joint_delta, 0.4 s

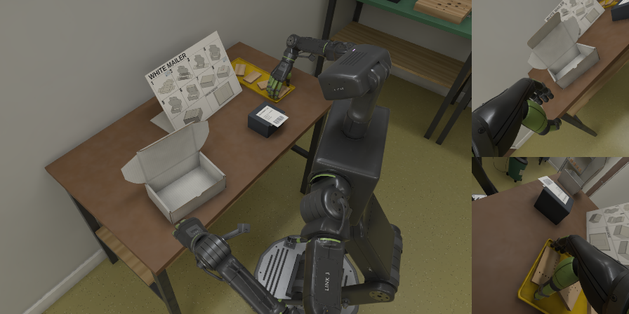R joints 59 80 -77 52 133 -84 -110, 358 -578 882, 0 0 -100, 29 96 0, 96, tips 15 -11 124, 21 104 124, 4 104 125, -13 104 121, -28 103 103. L joints 124 108 -113 128 100 -58 -15, 354 348 1041, 14 -10 -98, -81 57 -17, 46, tips 15 -16 124, 21 -77 125, 4 -77 125, -13 -78 121, -27 -79 109. Torso joints 438. Base. Camera 66 769 1984, 24 -61 -76, -93 -36 0

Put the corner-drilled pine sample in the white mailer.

R495497500496503503495497t500507501i500493501m500494500r500494500l500496502 Lt500500500i500500500r500500500l500500500 B500500500
